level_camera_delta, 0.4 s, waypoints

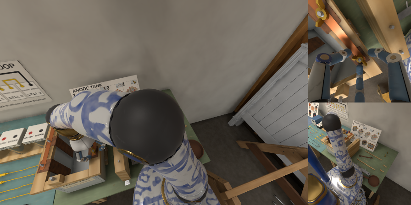R -268 549 214, 0 100 0, 67 0 -75, 43, tips 0 -30 147, 26 15 146, -26 15 146. Base. Camera 774, 0 74 67, 100 0 0

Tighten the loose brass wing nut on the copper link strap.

R500501499500530500483t500511500i491495500m508494500 B500500500
